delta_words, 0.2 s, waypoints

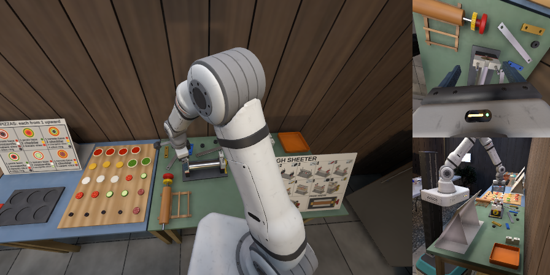R -115 645 411, 0 100 0, -40 0 92, 98. Base. Camera 810, 0 76 65, 100 0 0

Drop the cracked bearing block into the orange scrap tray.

R right 9 down 9 away 19 cw 13 B500500500
